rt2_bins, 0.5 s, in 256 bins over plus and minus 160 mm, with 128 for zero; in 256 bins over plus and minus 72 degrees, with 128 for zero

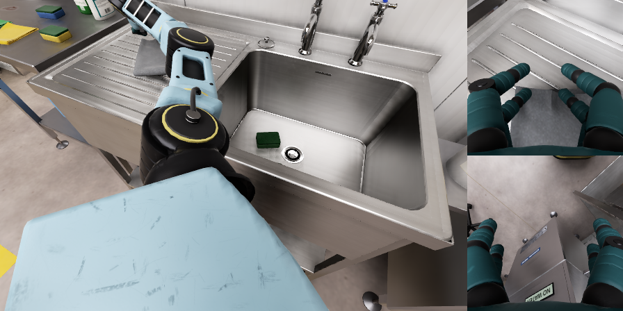R 418 -242 1033, 0 0 -100, 0 100 0, 112, tips 19 -66 131, 19 66 131, -19 66 131, -19 -66 131. L 75 959 967, 18 77 -61, 98 -22 1, 36, tips 19 27 131, 19 -26 131, -19 -26 131, -19 26 131. Camera 77 71 1301, 20 56 -80, 94 -34 0

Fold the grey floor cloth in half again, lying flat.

0 128 128 128 128 128 128 0 128 128 128 128 128 128 128 128 128 128 128 128 94 136 137 126 121 130 97 128 139 128 128 117 128 128 117 128 128 139 128
